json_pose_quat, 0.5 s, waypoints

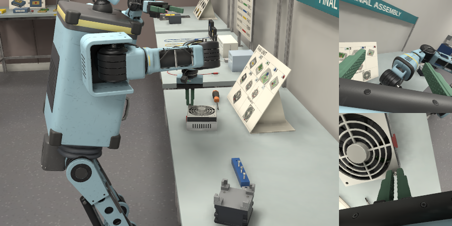R 415 87 82, 0 0 -100, -91 42 0, 8. L 386 216 460, 49 -87 -7, -86 -49 14, 110. Base. Camera -220 -1513 756, 29 87 -39, 94 -33 -2
{"right": {"position": [0.415, 0.087, 0.082], "rotation": [0.001, -0.541, 0.841, 0.002], "gripper": 0.008}, "left": {"position": [0.386, 0.216, 0.460], "rotation": [0.384, 0.655, -0.325, 0.564], "gripper": 0.110}, "base": [0.000, 0.000, 0.000]}

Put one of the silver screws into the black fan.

{"right": {"position": [0.415, 0.087, 0.079], "rotation": [0.002, -0.194, 0.981, 0.000], "gripper": 0.000}}
